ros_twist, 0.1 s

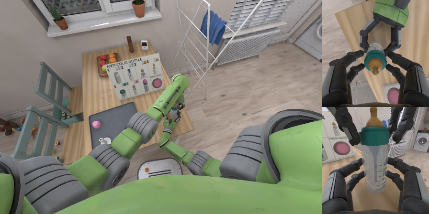R 488 -163 813, 90 -43 -6, -43 -90 0, 48, tips 18 -32 146, 18 32 146, -18 32 146, -18 -32 146. L 490 -165 887, 0 0 -100, 12 99 0, 53, tips 18 35 146, 18 -35 147, -18 -35 147, -18 35 146. Base. Camera 98 -11 1610, 48 -7 -87, -14 -99 0

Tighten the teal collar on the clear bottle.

right_twist: {linear: {x: 0.000, y: 0.000, z: 0.000}, angular: {x: 0.00, y: 0.00, z: 0.00}}
right_gripper: {position: 0.033}
right_thumb: {thumb_x: 0.000, thumb_y: 0.000, thumb_z: 0.000}
right_index: {index_x: 0.000, index_y: 0.000, index_z: 0.000}
right_middle: {middle_x: 0.000, middle_y: 0.000, middle_z: 0.000}
right_ring: {ring_x: 0.000, ring_y: 0.000, ring_z: 0.000}
left_twist: {linear: {x: -0.003, y: 0.006, z: -0.005}, angular: {x: 0.07, y: 0.03, z: 1.98}}
left_gripper: {position: 0.053}
left_thumb: {thumb_x: 0.000, thumb_y: 0.000, thumb_z: 0.000}
left_index: {index_x: 0.000, index_y: 0.000, index_z: 0.000}
left_middle: {middle_x: 0.000, middle_y: 0.000, middle_z: 0.000}
left_ring: {ring_x: 0.000, ring_y: 0.000, ring_z: 0.000}
cmd_vel: {linear: {x: 0.000, y: 0.000}, angular: {z: 0.00}}
